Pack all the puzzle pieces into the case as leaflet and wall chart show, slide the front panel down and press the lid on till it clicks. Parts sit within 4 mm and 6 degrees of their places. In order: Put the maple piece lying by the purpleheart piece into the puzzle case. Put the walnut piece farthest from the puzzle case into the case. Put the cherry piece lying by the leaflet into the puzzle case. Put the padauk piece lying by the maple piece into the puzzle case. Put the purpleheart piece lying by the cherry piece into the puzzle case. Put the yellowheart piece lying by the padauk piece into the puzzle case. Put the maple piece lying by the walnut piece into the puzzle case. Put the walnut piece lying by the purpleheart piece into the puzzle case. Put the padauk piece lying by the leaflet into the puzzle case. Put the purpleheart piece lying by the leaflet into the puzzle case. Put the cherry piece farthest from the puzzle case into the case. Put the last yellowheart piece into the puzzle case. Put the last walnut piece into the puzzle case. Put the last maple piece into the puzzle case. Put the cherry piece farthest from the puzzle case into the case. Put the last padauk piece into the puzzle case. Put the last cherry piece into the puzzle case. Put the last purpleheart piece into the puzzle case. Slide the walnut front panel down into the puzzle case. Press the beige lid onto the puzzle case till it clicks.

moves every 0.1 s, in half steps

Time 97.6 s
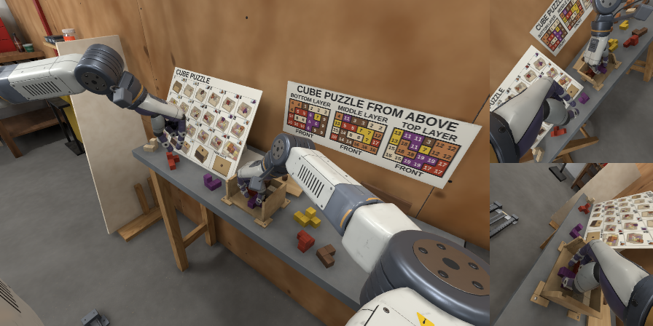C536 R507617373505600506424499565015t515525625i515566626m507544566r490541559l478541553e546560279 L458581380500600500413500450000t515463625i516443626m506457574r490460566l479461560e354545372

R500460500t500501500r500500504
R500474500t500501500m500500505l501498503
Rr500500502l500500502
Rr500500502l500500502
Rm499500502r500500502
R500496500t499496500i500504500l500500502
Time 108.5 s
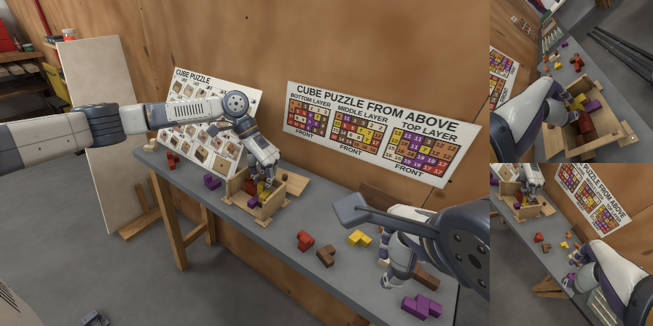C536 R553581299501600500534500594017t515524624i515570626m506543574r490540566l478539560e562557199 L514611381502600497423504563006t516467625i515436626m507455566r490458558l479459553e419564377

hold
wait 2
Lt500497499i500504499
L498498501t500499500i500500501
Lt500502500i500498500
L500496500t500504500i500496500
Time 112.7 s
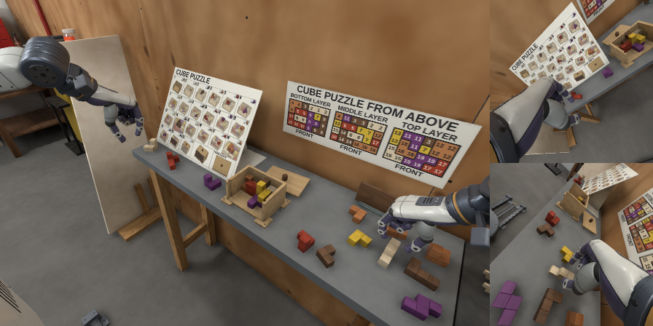C536 R585612333500600500429500571019t515522624i515571625m506544574r490540566l478539560e559568252 L427578390500600500435500424014t515474625i515432625m506457574r490460566l478461559e330540352

R501528502t500505500i500496500
R501532502
R500526500t500505500i500496500
R498516501t500504500i500496500
Rt500504500i500496500
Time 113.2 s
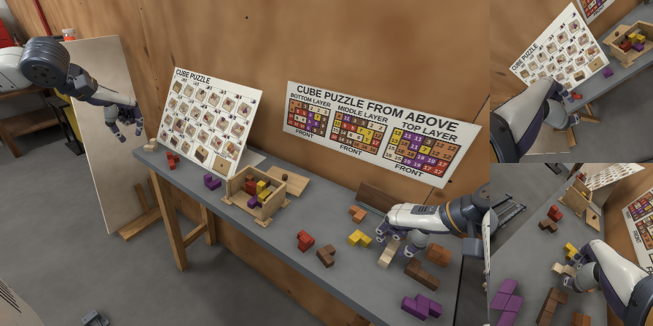C536 R585618333500600500429500571011t515528624i515566625m506544574r490540566l478539560e558570253 L427578390500600500435500424014t515474625i515432625m506457574r490460566l478461559e330540352

Rt500504500i500496500
Rt500504500i500496500
Rt500499500i500496500
Rt500503499i500497499m500500499r500500499
R502496499t501507498i501495498m500500497r500500497l501501498e504490499
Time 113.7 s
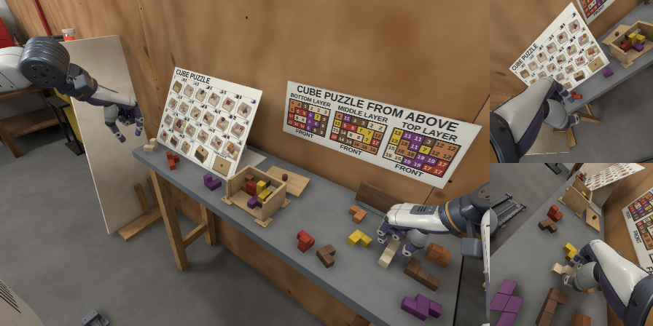C536 R585618334500600500429500571008t515530625i515562626m506544574r490540566l478539560e558570254 L427578390500600500435500424014t515474625i515432625m506457574r490460566l478461559e330540352

R500476500
R498450501500502500500t500508498i501495499m500500497r500500497l501500497
R486426507500512500500m500500497r500500497l500500498
R471410515500522500500i500494499m500500497l500500498
R448412526498532501500t501506499m500500497r500500497l500500498
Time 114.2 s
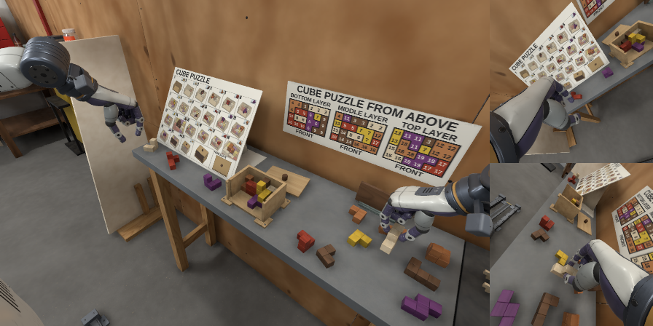C536 R582604335500600500435500576006t515532624i515563626m507544569r490540561l479540556e560566250 L427578390500600500435500424014t515474625i515432625m506457574r490460566l478461559e330540352

R425424540498540501500
R406450551500548500500i501493498m500500497r500501498l500501498e505500479 L500500500
R397470555501552502500
R391486556501554502500
R389492558501556502500
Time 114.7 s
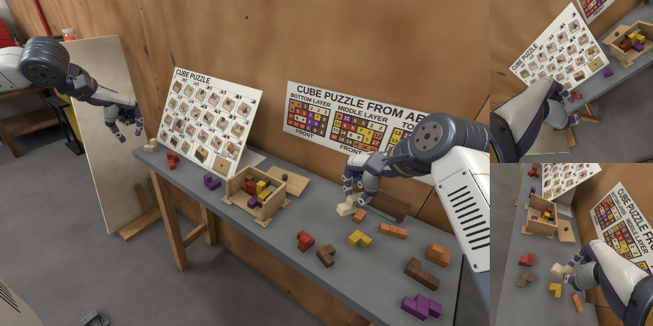C536 R558592348500600500473500596006t515532625i515562625m507544566r490541559l478540553e561566247 L427578390500600500435500424014t515474625i515432625m506457574r490460566l478461559e330540352

R391498556501558502500
R392498558501560502500
R390502559500558500500
R390502559500558500500
R392506558500556500500
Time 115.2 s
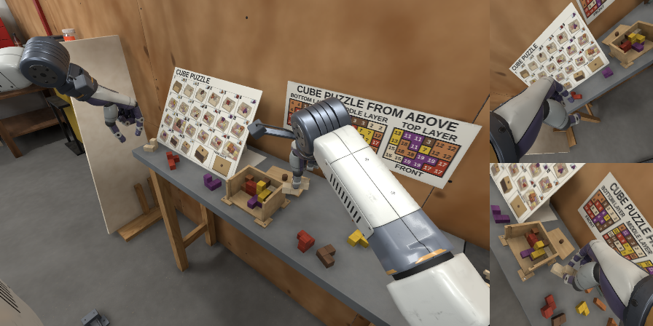C536 R530592363500600500524500597006t515532625i515562625m507544566r490541559l478541553e553568265 L427578390500600500435500424014t515474625i515432625m506457574r490460566l478461559e331540352

R391514556500552500500e431498601
R402530551500546500500
R414546545500540500500
R438558533500530500500
R457562522500522500500
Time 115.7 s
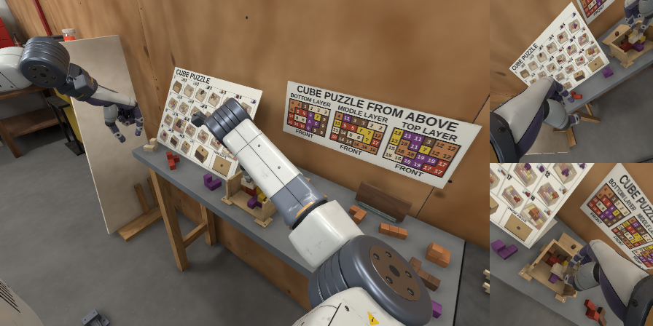C536 R506601375500600500559500581006t515532625i515562625m507544566r490541559l478541553e535571286 L427578390500600500435500424014t515474625i515432625m506457574r490460566l478461559e331540352

R480554509500514500500
R492542503
R498524501
hold
hold
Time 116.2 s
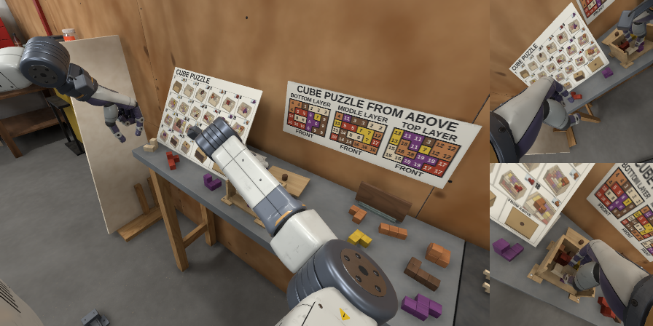C536 R503610377500600500564500577006t515532625i515562625m507544566r490541559l478541553e531575287 L427578390500600500435500424014t515474625i515432625m506457574r490460566l478461559e330540352

hold
R499504498503500498500
R497512499505500497500
R497522499
R497528499
R500526500
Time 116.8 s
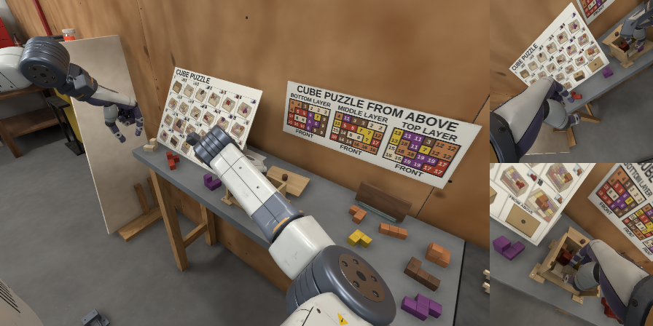C536 R503614377501600502564498577006t515532625i515562625m507544566r490541559l478541553e530578286 L427578390500600500435500424014t515474625i515432625m506457574r490460566l478461559e330540352

R500518500
R502508499
R503502498
hold
hold
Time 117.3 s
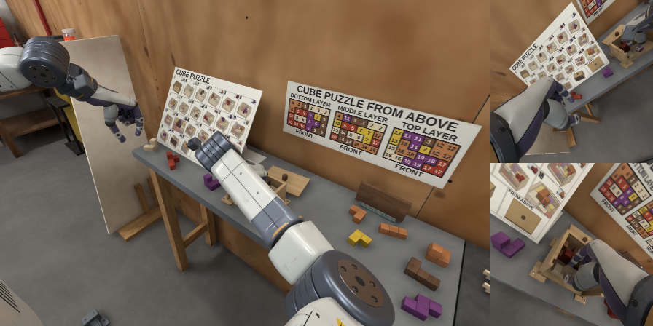C536 R503616376501600502564498577006t515532625i515562625m507544566r490541559l478541553e530579285 L427578390500600500435500424014t515474625i515432625m506457574r490460566l478461559e330540352

hold
R498500497t500503499i501497499
R497498495t500501500i500499500
Rt500498500i500502500
R499494498t500496500i499504500e502492503
R497480499502500499500t500496500i500504500e505486504
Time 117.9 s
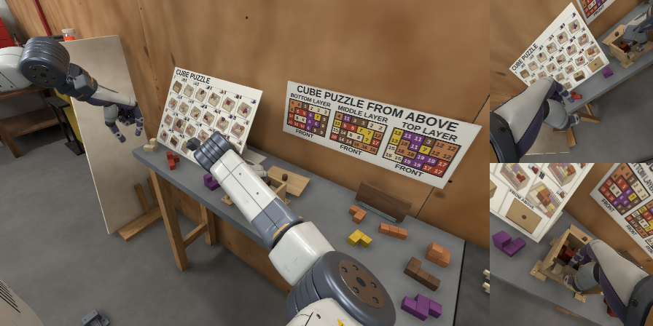C536 R502616376501600502564498577010t515529625i515565625m507544566r490541559l478541553e531578285 L427578390500600500435500424014t515474625i515432625m506457574r490460566l478461559e330540352

R495464496502500496500t500496500m500500501r500500501l500500501e506482505
R489468488511496488500t500498500i500501500m500499503r500500503l500500502
R483482483518490477500m500498504r500500504l500500503
R480498478527486469500m500498504l500500503
R476506475534484464500m500500502r500500502
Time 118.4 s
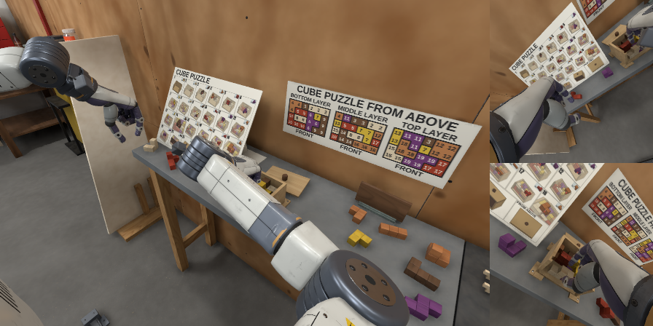C536 R500610373516598515557478579013t515526625i515568626m507542569r490541563l478540556e534577284 L427578390500600500435500424014t515474625i515432625m506457574r490460566l478461559e330540352

R478518479534484462500m500500502r500500502l500500502e511516480
R483524483534484462500t500506500i500493500m499502504r500499503l501499503e507514483
R489530488534484462500i501489500e506516484
R494532492530486467500t500506500i500494500e503518486
R495534496523488474500t500505500i501495500e498518490
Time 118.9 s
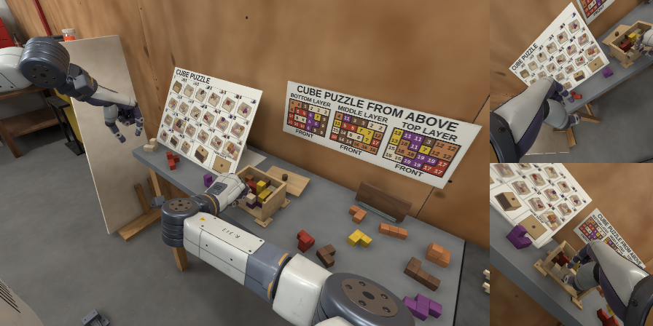C536 R497615370541578547532439573004t515532625i516559626m506544574r490540566l479539560e535582279 L427578390500600500435500424014t515474625i515432625m506457574r490460566l478461559e330540352

R499530498516492484500t500505500i500498500e497514492
R499518498509496492500t500504498i501494498m500500499r500500499l500500499
R500506500t500502500i500499500m500500501r499500500l500499500
Ri500501500m500500501r500500501
Rr500500501
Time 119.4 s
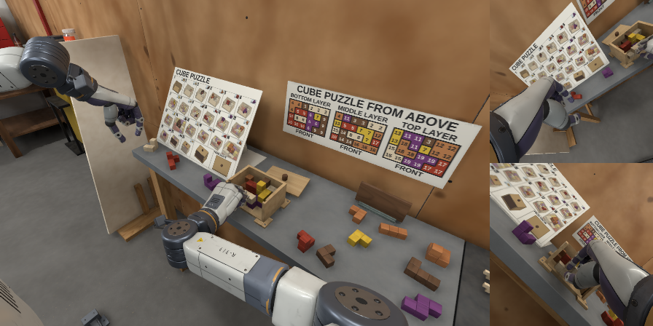C536 R497619370545571554525432569000t515536625i516556625m506544575r490540566l479539560e535584278 L427578390500600500435500424014t515474625i515432625m506457574r490460566l478461559e330540352

hold
R499500503
R501500504l500501500
R503500505
R506500505
R507500507
